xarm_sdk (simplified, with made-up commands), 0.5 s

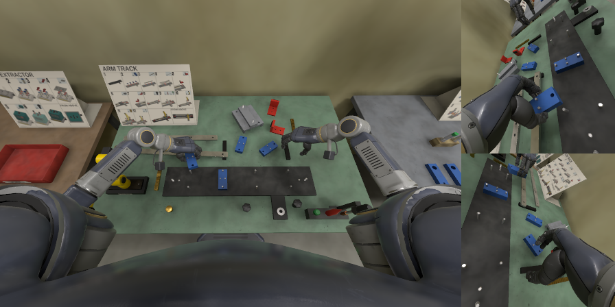R 443 -268 132, 0 0 -100, 50 87 0, 63, tips 15 8 124, 23 86 125, 6 85 125, -10 40 66, -21 39 59. L 420 175 93, 1 0 -100, -34 94 -1, 35, tips 15 -20 124, 24 -70 125, 7 -70 125, -10 -42 56, -22 -42 51. Base. Head 0 62. Camera 98 0 746, 47 0 -88, 0 -100 0
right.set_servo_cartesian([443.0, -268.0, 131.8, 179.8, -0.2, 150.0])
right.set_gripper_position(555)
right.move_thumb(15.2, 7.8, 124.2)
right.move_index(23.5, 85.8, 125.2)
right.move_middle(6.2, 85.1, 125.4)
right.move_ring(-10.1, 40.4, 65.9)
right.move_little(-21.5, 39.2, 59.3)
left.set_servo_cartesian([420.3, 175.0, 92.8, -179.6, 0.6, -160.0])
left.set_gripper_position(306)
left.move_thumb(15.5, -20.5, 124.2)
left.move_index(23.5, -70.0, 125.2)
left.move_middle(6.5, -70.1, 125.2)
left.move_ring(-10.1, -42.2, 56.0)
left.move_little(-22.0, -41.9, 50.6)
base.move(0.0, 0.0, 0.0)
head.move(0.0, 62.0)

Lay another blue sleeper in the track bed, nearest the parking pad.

right.set_servo_cartesian([443.0, -268.1, 132.3, 179.8, -0.2, 150.0])
right.set_gripper_position(558)
right.move_thumb(15.3, 7.6, 124.1)
right.move_index(23.5, 85.6, 125.2)
right.move_ring(-10.1, 40.3, 65.4)
right.move_little(-21.2, 39.4, 59.3)
left.set_servo_cartesian([346.3, 185.1, 89.1, -179.9, 0.2, -179.0])
left.set_gripper_position(175)
left.move_thumb(17.4, -44.0, 118.1)
left.move_index(22.8, -58.1, 122.3)
left.move_middle(5.5, -59.4, 121.0)
left.move_ring(-10.4, -42.1, 56.2)
left.move_little(-21.6, -41.9, 50.5)
base.move(-0.1, -0.1, 0.0)
